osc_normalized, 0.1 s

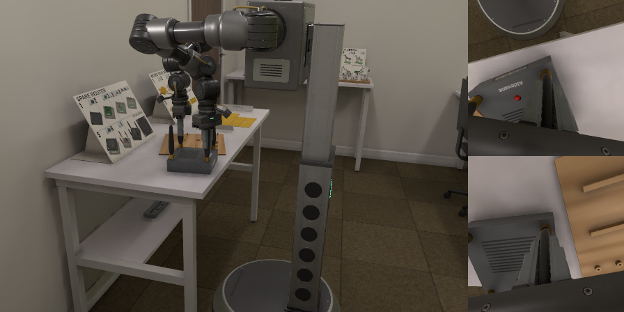R 446 -23 118, 0 0 -100, 27 -96 0, 11. L 289 92 118, 0 0 -100, 44 90 0, 11. Base. Camera -197 1456 596, 25 -91 -34, -96 -28 2

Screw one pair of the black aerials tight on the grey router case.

[0.000, 0.000, 0.000, 0.000, 0.000, 0.000, 0.39, 0.000, 0.000, 0.000, 0.000, 0.000, 0.000, 0.39, 0.000, 0.000, 0.000]
